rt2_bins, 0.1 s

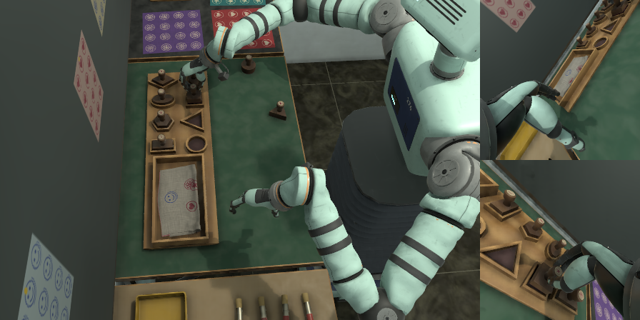R 609 -278 77, 0 0 -100, 99 -14 0, 15, tips 13 24 104, 18 53 105, 3 51 105. L 473 173 137, 0 0 -100, -97 26 0, 81, tips 13 10 103, 18 -89 104, 3 -90 106. Base. Camera 581 623 1095, -7 -53 -85, -100 9 3

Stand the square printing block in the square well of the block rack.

0 128 128 128 128 128 128 255 128 128 128 128 128 128 128 128 128 128 128 128 128 128 128 0 128 128 128 128 128 128 128 128 128 128 128 128
